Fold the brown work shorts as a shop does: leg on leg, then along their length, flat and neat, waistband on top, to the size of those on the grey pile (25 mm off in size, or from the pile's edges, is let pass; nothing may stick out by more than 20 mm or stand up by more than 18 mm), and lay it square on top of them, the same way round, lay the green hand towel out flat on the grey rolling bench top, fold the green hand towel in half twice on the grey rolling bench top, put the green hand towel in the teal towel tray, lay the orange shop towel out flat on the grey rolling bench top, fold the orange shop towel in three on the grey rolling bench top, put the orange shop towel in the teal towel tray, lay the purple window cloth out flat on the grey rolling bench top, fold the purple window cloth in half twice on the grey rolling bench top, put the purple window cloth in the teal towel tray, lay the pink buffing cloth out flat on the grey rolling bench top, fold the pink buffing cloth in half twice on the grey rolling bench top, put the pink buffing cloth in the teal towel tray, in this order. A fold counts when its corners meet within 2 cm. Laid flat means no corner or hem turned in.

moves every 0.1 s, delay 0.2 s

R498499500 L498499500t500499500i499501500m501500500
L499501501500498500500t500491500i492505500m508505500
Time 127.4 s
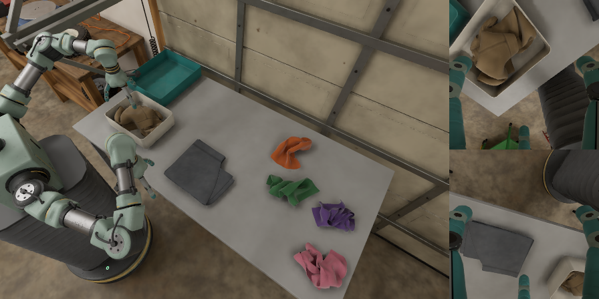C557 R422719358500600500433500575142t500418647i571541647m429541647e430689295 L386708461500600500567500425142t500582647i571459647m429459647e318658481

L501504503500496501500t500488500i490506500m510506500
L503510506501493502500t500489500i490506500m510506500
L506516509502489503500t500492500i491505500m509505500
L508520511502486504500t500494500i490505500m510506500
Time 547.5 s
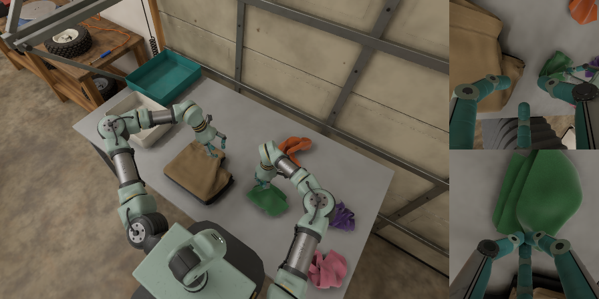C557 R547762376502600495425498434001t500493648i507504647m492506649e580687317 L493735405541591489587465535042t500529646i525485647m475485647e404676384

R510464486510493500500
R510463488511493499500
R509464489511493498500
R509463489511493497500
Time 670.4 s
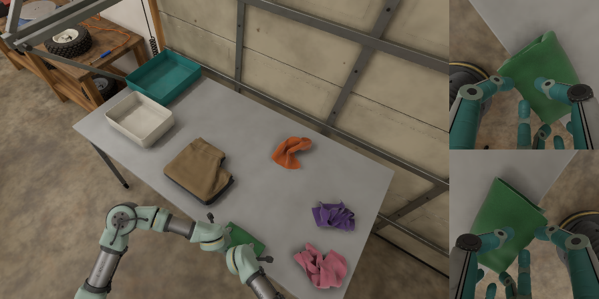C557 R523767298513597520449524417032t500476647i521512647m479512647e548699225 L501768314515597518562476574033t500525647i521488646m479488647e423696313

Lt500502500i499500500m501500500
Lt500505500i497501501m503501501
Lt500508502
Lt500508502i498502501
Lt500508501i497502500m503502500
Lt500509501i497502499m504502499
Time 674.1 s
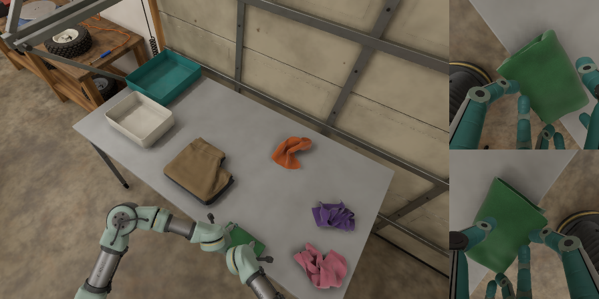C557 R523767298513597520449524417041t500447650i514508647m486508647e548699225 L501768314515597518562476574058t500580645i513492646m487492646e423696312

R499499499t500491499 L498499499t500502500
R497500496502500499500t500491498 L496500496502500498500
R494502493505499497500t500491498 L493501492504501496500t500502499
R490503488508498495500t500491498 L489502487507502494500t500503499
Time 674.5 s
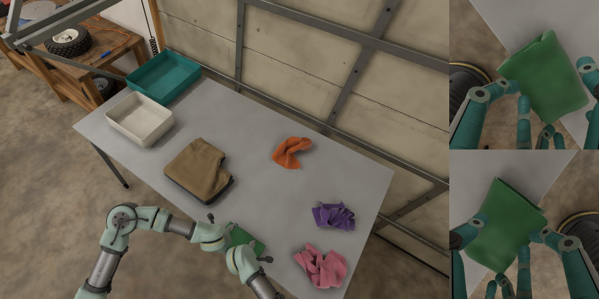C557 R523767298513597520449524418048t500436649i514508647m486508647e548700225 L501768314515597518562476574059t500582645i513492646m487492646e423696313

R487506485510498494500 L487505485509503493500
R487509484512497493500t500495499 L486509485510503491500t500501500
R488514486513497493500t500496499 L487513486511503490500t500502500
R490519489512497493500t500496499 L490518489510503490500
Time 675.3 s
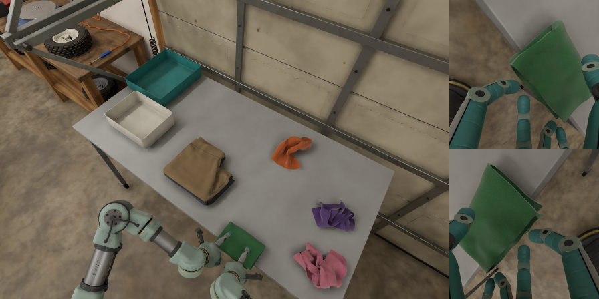C557 R517776291524586545459551424057t500422646i514508647m486508647e552703221 L494776307535586537559449562063t500588644i513492646m487492646e417699316

R497521496506499497500t500496499 L498521497505502495500
R498516497504499498500t500496499 L499517498504501496500t500502499e507513502
R499511498503499498500t500496498 L499513498
R499506498t500496499 L499506499502500498500
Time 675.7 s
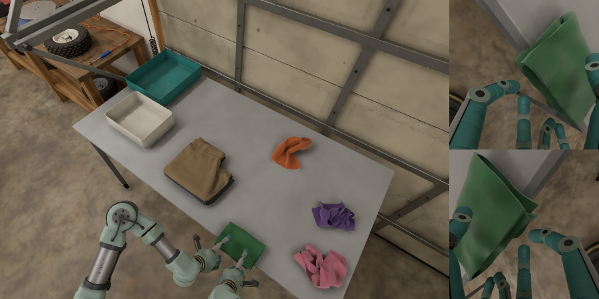C557 R516785291527580553463560429060t500418645i514508647m486508647e553709224 L494785306542580542556440557065t500591642i513492646m487492646e419705317

L499501499501500499500t500501500
R499499499t500498499
Rt500496498 Lt500501499
Lt500503498
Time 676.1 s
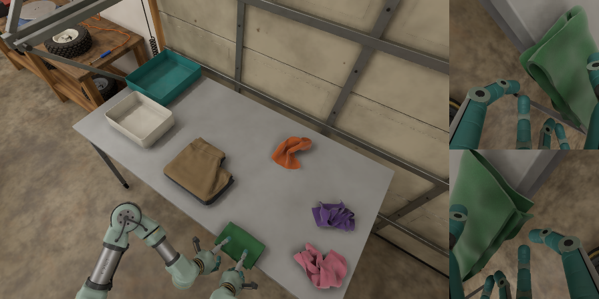C557 R516787290528579555464562430063t500413644i514508647m486508647e553711224 L494787306544578544555438556067t500593641i513492646m487492646e420706317

Rt500498499 Lt500502499
Rt500499500 Lt500500501
Rt500503502 Lt500500501
Rt500493496 Lt500502498
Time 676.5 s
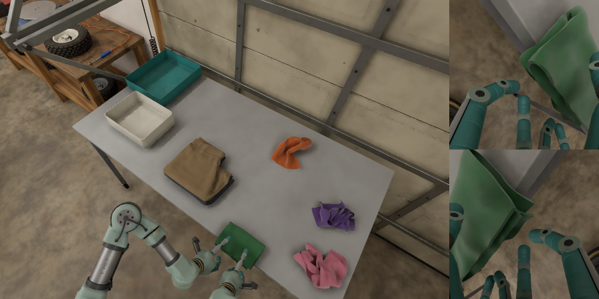C557 R516788290528579555464562430065t500410642i514508647m486508647e553711224 L494787306544578544555438556068t500595640i513492646m487492646e420706317

Rt500492495 Lt500505496
Lt500505497
Rt500492495 Lt500500501
Rt500493495 Lt500499501
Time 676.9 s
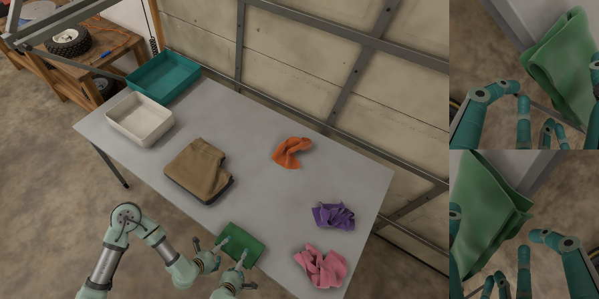C557 R516788290528579555464562430069t500404639i514508647m486508647e553711224 L494787306544579544555438556070t500598638i513492646m487492646e420706317

Rt500494496
Rt500495497 Lt500501499
Rt500497498 Lt500502498
Rt500496497
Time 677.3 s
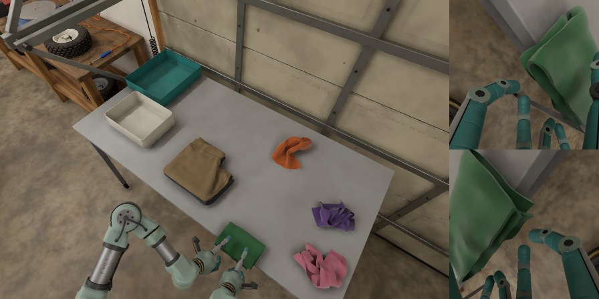C557 R516788290528579555464562430075t500396634i514508647m486508647e553711224 L494787306544579544555438556070t500598639i513492646m487492646e420706317

Rt500495495
Rt500496497 Lt500499500
Lt500498501
Rt500499500 Lt500498502
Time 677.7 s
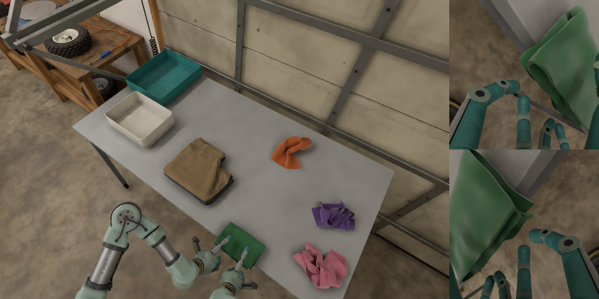C557 R516788290528579555464562430078t500390630i514508647m486508647e553711224 L494787306544579544555438556071t500600637i513492646m487492646e420706317

R500500499t500496497 Lt500497502
R500502499e500501501 L500500500t500499501
R500504499t500497497 L501502501t500501499
R500506500501500500500 L501504502t500501499
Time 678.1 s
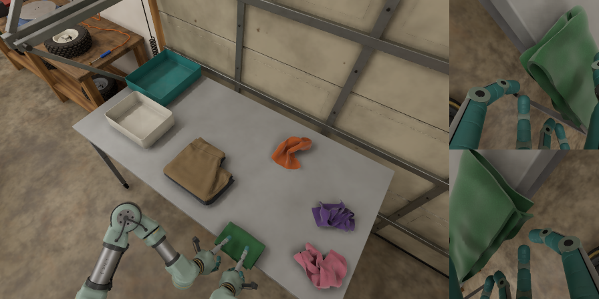C557 R516788290528579555464562430080t500388627i514508647m486508647e553711224 L494787306544579544555438556069t500597639i513492646m487492646e420706317

R500509500 L501506502t500501500
R500510500 L502506501501500500500t500499501
R500509500501500499500 L502506501t500500501
R500507500 L502504501t500502498
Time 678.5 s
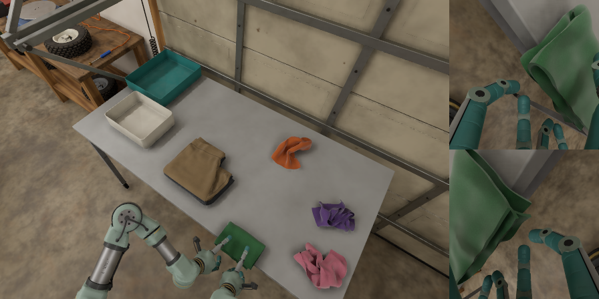C557 R516791290528578556464562430081t500386626i514508647m486508647e553713225 L494789307544579544555438556070t500598639i513492646m487492646e421708318

R500505500 L502503501t500502498
L501502500t500501499
hold
R499499499t500499499 L499499499t500499501
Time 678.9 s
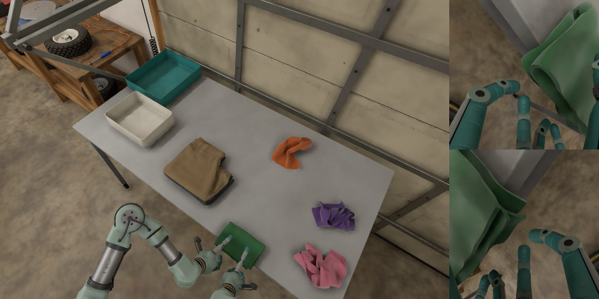C557 R516794291528578556464563431081t500386626i514508647m486508647e553715226 L495791307544578544555438555071t500599638i513492646m487492646e422709318

Lt500501499
Lt500501499
R500499500
R501499501 L501498501t500499501
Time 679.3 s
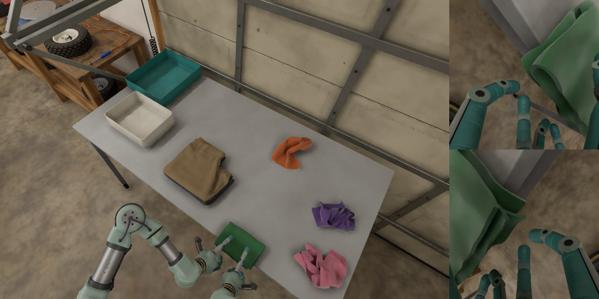C557 R516794291528578556465563431082t500385625i514508647m486508647e553715226 L495792307544578544555438555071t500600637i513492646m487492646e422709318

R502499503 L503498503500500499500
R504500505 L505498505t500499501
R505500508500499500500 L505498507t500501499
R507500510 L506498509
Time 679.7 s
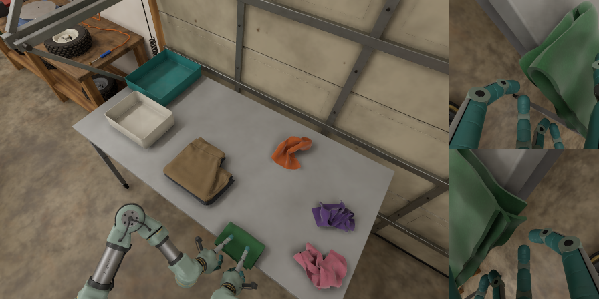C557 R517794292528578556465563431082t500385625i514508647m486508647e553716226 L496791308544578544555437555071t500599638i513492646m487492646e422710318

R508499512 L506497510
R508499512 L506497510t500500501
R507499511e499501501 L506497509t500499501
R505499508 L506498507501500499500t500500501e502500499
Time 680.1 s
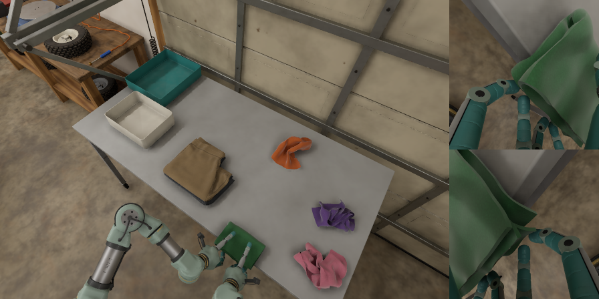C557 R520794296528578556465563430082t500385625i514508647m486508647e554717226 L499791312544578544555437555072t500601637i513492646m487492646e421710318

R503499505 L504498505t500499500
L502498502
hold
Lt500501499
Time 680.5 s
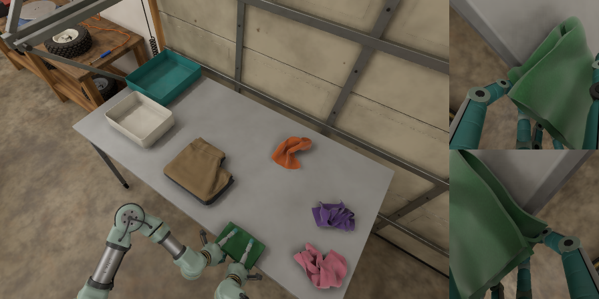C557 R522794299528578556465563430082t500385625i514508647m486508647e553717226 L501791314545577545554437555071t500599638i513492646m487492646e421710318

Lt500500501
Lt500499501
Lt500501500
Lt500500499
Lt500501499
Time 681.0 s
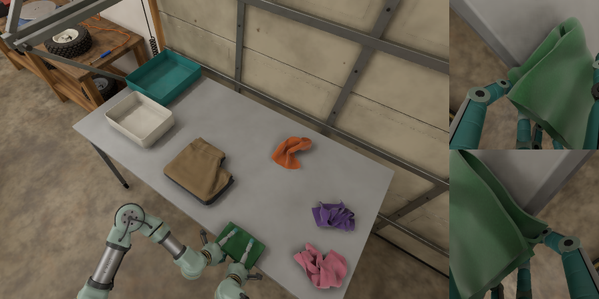C557 R522794299528578556465563430082t500385625i514508647m486508647e553717226 L501791314545577545555437555071t500600638i513492646m487492646e421710318

R500500499 Lt500499500
L499499500t500501500
R500502499
R500503500 L499498501
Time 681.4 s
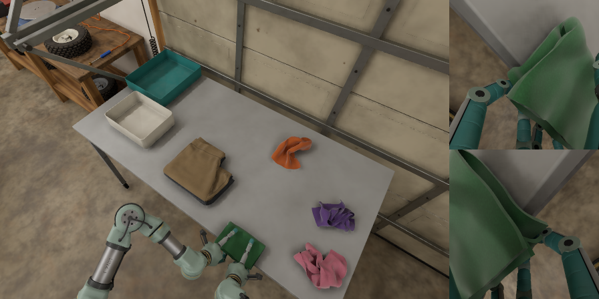C557 R522795299528578556465563430082t500385625i514508647m486508647e553717226 L501791314545577545555437555071t500600638i513492646m487492646e421710318

R500503501 L501498502500500501500t500498501
R500501501 L502497503t500499500
R500498500 L502496502t500499500
R500495499 L500495500t500501499
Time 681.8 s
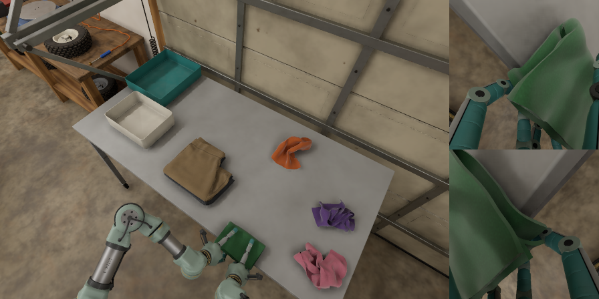C557 R522796299528578556465563430082t500385625i514508647m486508647e554718226 L501791315545577545555437555071t500600638i513492646m487492646e421710318

R500492499 L499495499t500501500
R499491499 L499496498t500500501
R499492499 L499496498t500500501
R499493499 L499495498t500499500
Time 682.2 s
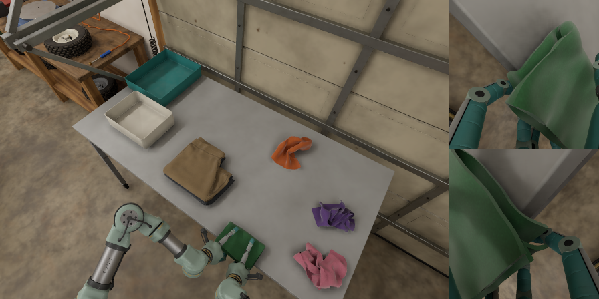C557 R522795299528578556465563431082t500385625i514508647m486508647e554717226 L501790315544578545555437555071t500600638i513492646m487492646e421709318

R499493498 L499495499t500501499
R498493497 L499496499
R498493497 L499496499t500501499
R498494497 L499495498
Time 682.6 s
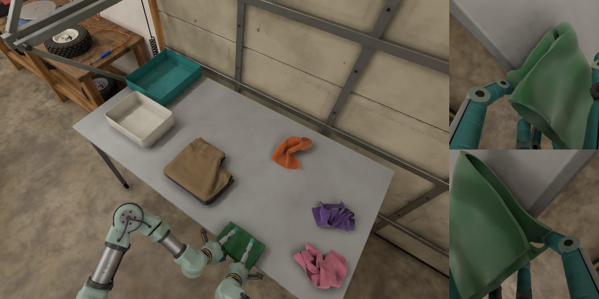C557 R522792299528578556465563430082t500385625i514508647m486508647e554715225 L501788315544578545555437555071t500600638i513492646m487492646e421708318

R498494497 L498494498
R498494497 L498495498
R498493498 L498495498
R498494498 L499495498
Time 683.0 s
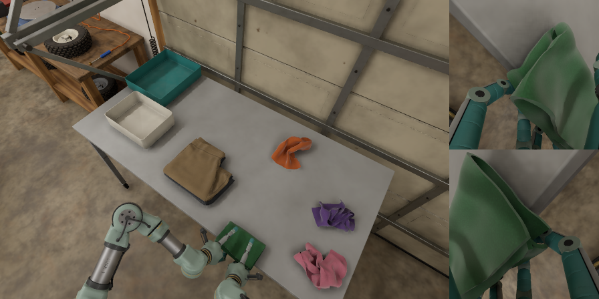C557 R521791298528578556465563430082t500385625i514508647m486508647e554714225 L501787315544578545555437555071t500600637i513492646m487492646e420707318

R498495498
R498496499 L499497499
R499497499
hold
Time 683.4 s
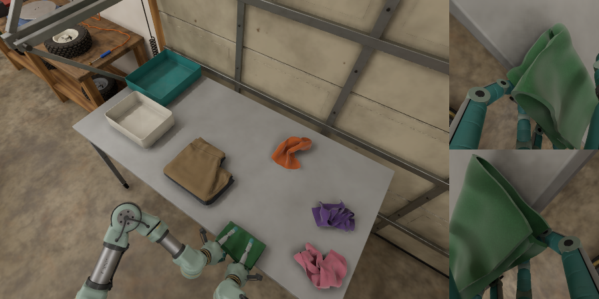C557 R521789298528578556465563430082t500385625i514508647m486508647e553713224 L500786314544578545555437555071t500600637i513492646m487492646e420706317

hold
R500499500 L499499499500499500500
R501498501
R502498502500501499500 L500499499499499500500
R503498502500502499500 L501500499499499500500
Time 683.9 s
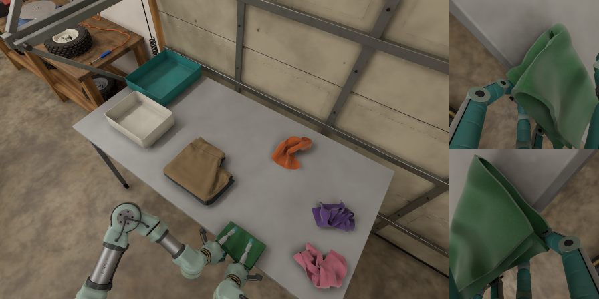C557 R521789298528578556465563430082t500385625i514508647m486508647e553713224 L500786314544578545555437555071t500600637i513492646m487492646e420706317

R504497503500503499500 L501500500500498500500
R504497503500503500500 L501501501500497499500
R502495502500503500500 L501499501500497499500
R500494501 L500497501
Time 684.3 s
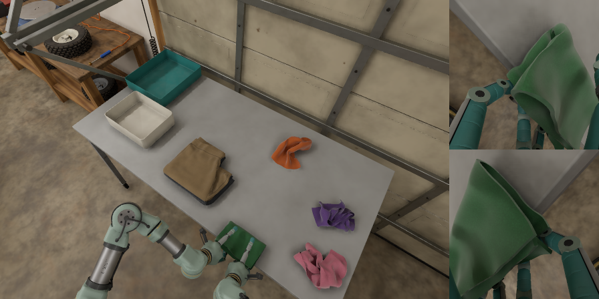C557 R522788299530578556464563431082t500385625i514508647m486508647e553712225 L501786315543578545554438557071t500600637i513492646m487492646e421707317

R499492500 L500495500500499500500
R499493499500501500500 L499495500500499500500
R499494499
R499495499500501500500 L500497499
